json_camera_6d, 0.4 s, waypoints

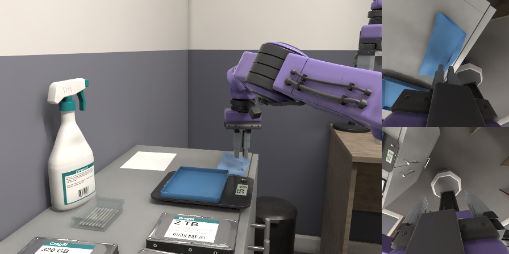R 405 -93 749, 0 97 23, 85 -12 51, 94. L 140 73 968, -1 97 23, 100 0 2, 13. Camera 337, 0 -97 -23
{"right": {"position": [0.405, -0.093, 0.749], "rotation": [-0.527, -0.193, 0.828, 0.850, -0.118, 0.513], "gripper": 0.094}, "left": {"position": [0.140, 0.073, 0.968], "rotation": [-0.021, -0.227, 0.974, 1.000, 0.003, 0.022], "gripper": 0.013}}

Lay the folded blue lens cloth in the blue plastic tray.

{"right": {"position": [0.405, -0.093, 0.749], "rotation": [-0.527, -0.193, 0.828, 0.850, -0.118, 0.513], "gripper": 0.094}, "left": {"position": [0.125, 0.063, 0.949], "rotation": [-0.533, -0.192, 0.824, 0.846, -0.116, 0.520], "gripper": 0.013}}
